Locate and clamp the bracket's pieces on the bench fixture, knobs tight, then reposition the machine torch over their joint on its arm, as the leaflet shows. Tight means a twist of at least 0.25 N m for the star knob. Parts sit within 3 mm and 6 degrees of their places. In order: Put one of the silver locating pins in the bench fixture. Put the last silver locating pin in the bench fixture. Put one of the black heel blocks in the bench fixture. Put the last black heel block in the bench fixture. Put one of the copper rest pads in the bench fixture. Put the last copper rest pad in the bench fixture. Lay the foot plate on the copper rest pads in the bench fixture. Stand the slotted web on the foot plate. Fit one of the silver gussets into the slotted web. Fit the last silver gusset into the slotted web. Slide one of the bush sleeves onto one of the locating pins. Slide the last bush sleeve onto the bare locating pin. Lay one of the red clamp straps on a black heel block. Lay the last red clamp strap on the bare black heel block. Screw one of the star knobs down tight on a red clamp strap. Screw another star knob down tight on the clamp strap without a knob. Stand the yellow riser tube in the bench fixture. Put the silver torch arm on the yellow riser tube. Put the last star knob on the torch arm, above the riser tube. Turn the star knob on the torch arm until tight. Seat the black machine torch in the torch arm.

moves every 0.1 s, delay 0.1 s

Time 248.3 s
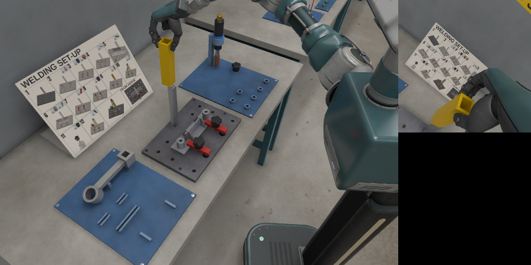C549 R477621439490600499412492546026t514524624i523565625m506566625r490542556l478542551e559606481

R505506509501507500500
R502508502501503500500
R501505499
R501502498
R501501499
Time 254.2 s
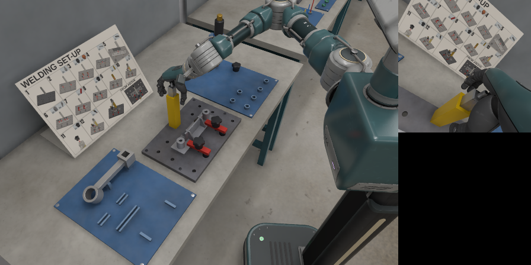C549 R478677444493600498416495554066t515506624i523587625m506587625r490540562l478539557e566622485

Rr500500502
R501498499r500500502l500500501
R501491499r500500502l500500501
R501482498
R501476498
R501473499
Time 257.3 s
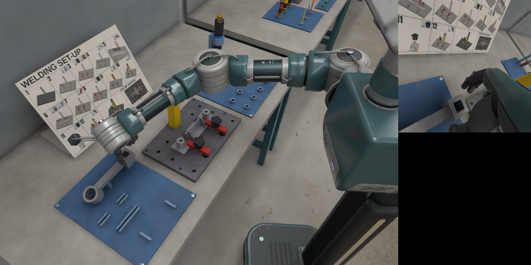C549 R440694398500600500490500600067t515506624i523588625m506588625r490540566l479539560e510632420

R502519500
R502524501
R501521501
R501513500
hold
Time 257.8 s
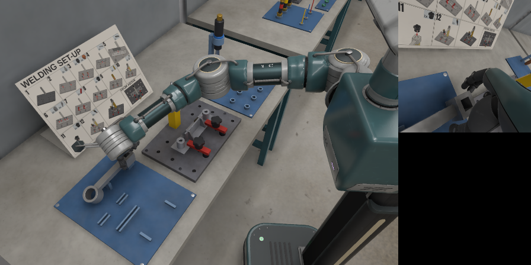C549 R440702399500600500490500599067t515506624i523588625m506588625r490540566l479539560e510637419

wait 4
R501499500
hold
hold
R501499499
hold
Rt500503500i500497500m500497500
Rt500505500i500495500m500495500
Rt500505500m500495500
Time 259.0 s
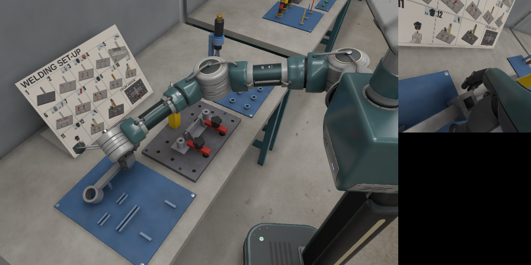C549 R440704399500600500490500599066t515506624i523587625m506587625r490540566l479539560e511638419

Rt500505500i500495500m500495500
Rt500505500i500495500m500495500
Ri500495500m500495500
Rt500504500i500495500m500495500
Rt500504500i500495500m500495500
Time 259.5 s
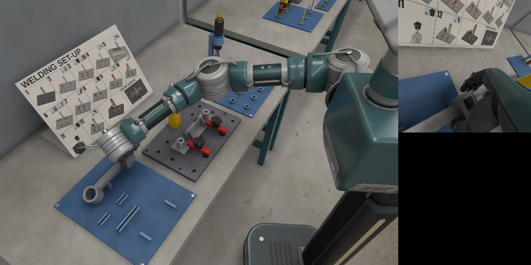C549 R440704399500600500490500599050t515514624i523579625m506579625r490540566l479539560e511638419

Rt500504500i500495500m500499500
Rt500499500i500495500m500501500
Rt501505499i500498499m500497499
Rt502519496i499492498m500489497r500500498l500501498
Rt503532492i499487497m500483495r500500497l501500497
Rt503535490i499484496m499482494l501500497
Rt503534490i498483496m499481494r500500497l501501497
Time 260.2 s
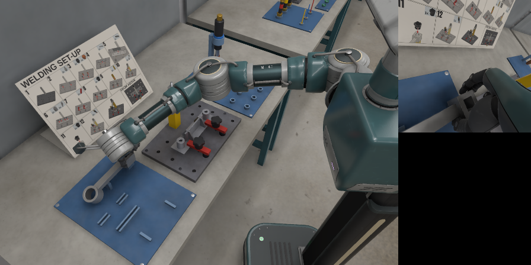C549 R440704399500600500490500599041t515519624i524573625m506576625r490540564l479539558e511638419

Rt503534489m500480494r500500497l501500497
Rt503530491i498486497m501482495l500500498
Rt503524494i498490498m501485496r500500497l500500498
Rl500500498
R501498499r500501497l500501498
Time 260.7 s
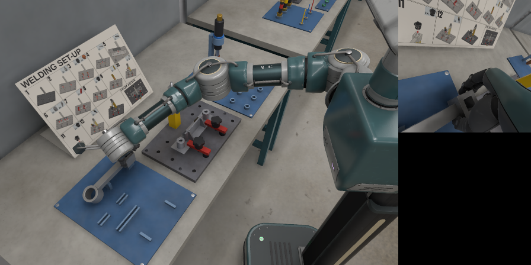C549 R440704399500600500490500599039t515520624i525571625m506576625r490540560l479540554e511638419

R501492500t503526493l500501498
R500485500t503529492i498487497m500483495
R501480501500498500500t503533490i498485496m500481494r499501499l500501499
R502479501500495500500t503529492i498487497m501483495l500501499e501485511
R505474505499489500500t503532490i497486496m501481494r499501499
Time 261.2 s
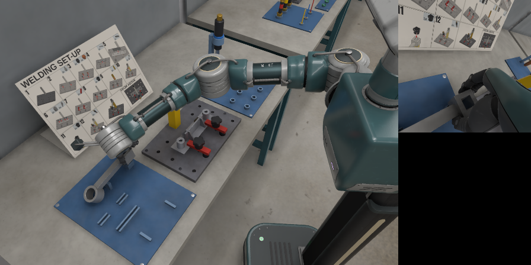C549 R440699399501600500489500599039t515519624i525571625m505576625r490541557l478541552e510636421

R509469509498485500500t503534489i497485496m501480494r500501499
R513470513497482500500r500502499
R515473515497481500500
R516475515497481500500
R516474515498481500500
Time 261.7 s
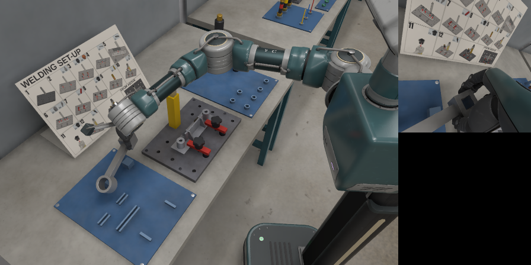C549 R444686405501600498463502593039t515520624i525570625m506576625r490543556l478542551e515627438

R517475515498481500500
R517475516497481501500e523487537
R518476517497482501500e526488536
R517477518497482500500e528490534
R517477518497481500500e530491532
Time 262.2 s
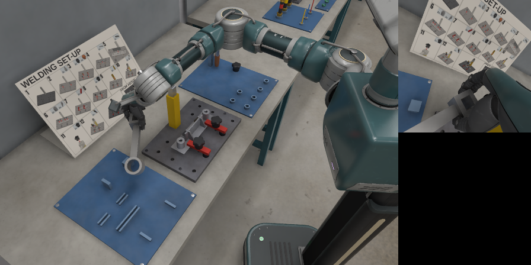C549 R453674414501600495434504575039t514520624i525570625m506576625r490543556l478542551e527620458

R517477519497481500500
R518477519497481501500
R518477518497481501500
R519479518497481501500
R519479518497481501500t505534489
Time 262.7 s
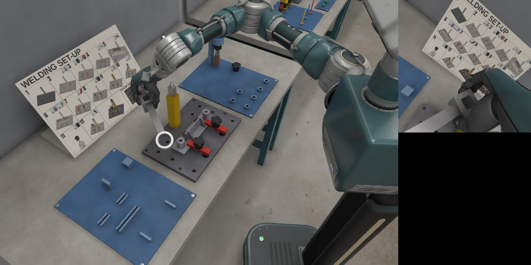C549 R461663424502600492412506548039t514520624i525570625m506576625r490543556l478542551e543617473

R519480520497482501500e535498520
R518480522497482501500i496484496e535499518
R518481523497481501500e534499515
R519484523497481501500
R518487522497483501500
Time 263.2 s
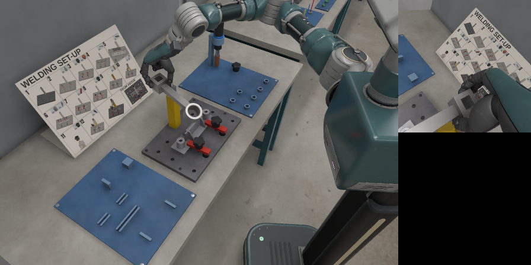C549 R471653435503599489401505515039t514520624i525571625m505576625r490543556l478542551e562616483

R517492519497485501500
R512500513498488501500
R508505507499492500500
R504507502
R502506499
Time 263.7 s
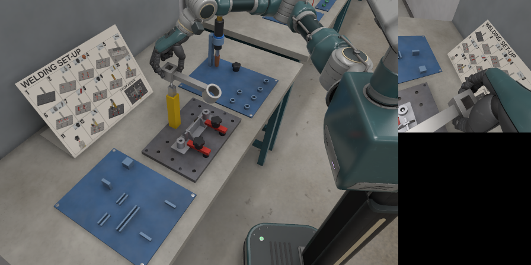C549 R478651444504599486400502491039t514520624i524571626m505576625r490543556l478542551e574618487

R501504498
hold
hold
R502499499t506534489i496484495
hold
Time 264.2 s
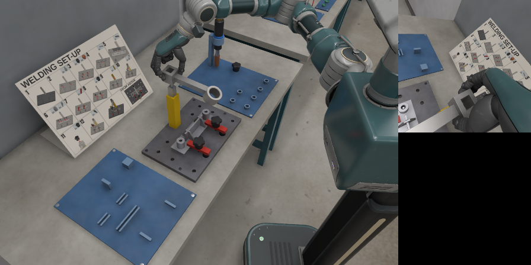C549 R478653444504599486401503490039t514520624i524571626m505576625r490543556l478542551e574619487

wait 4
R501498498
hold
hold
hold
R502499498498499499500
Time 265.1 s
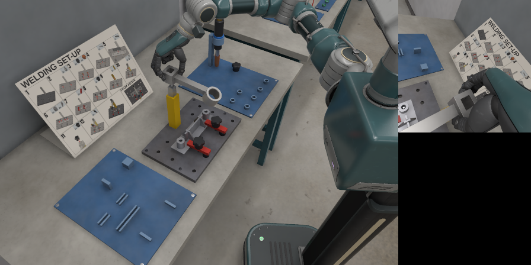C549 R478653444504599486401503490039t515519624i524571625m505575625r490543556l478542551e574619487

R502501498495499499500
R502502498495499500500
R502503499
R502504499
R501505499
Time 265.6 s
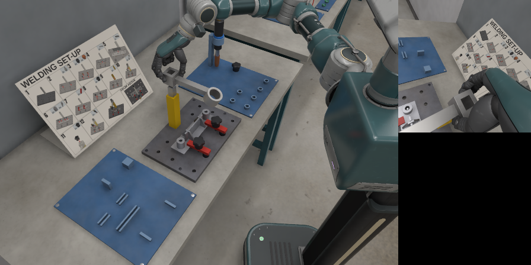C549 R479655443504598481401502489039t515519624i524571625m505575625r490543556l478542551e576619488

R501505499
R501504499
R502504499
R502504499
R501504499t503534489i497483495
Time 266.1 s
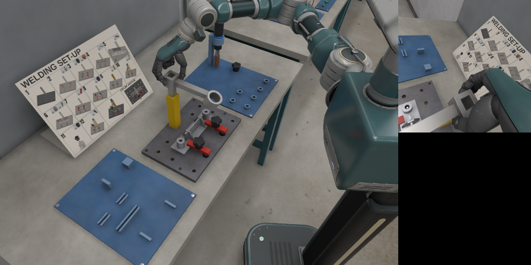C549 R479658443504598481401502489039t515519624i524571625m505575625r490543556l478542551e576620488

R501504499
R501504499
R502505499
R502507499
R502507499
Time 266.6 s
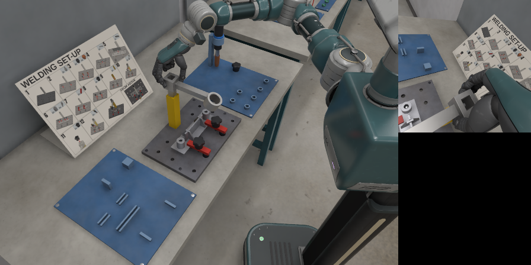C549 R478661443504598481401502489039t514520624i524571625m505576625r490543556l478542551e577620488

R502504499
R502504499
R502505499
R501506499
R501506499
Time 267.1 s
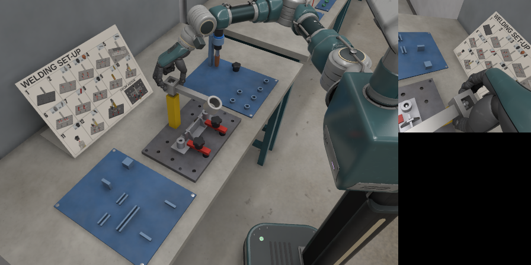C549 R478664443504598481401502489039t514520624i524571625m505576625r490543556l478542551e577621488

R502505499
R502504499
R501505499
R501505499
R501504499
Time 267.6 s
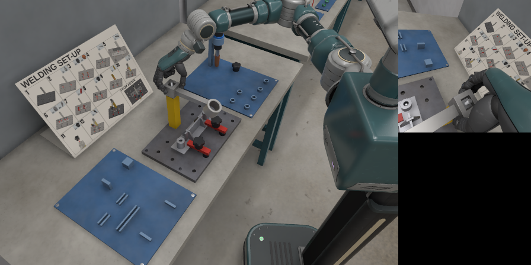C549 R478668443504598481401502489039t514520624i524571625m505576626r490543556l478542551e577622488

R502502499
hold
hold
R501501499500500500500t503518496i498491497m501490497
Rt499500500i500499500m500499500
Rt500499500i500501500m500501500
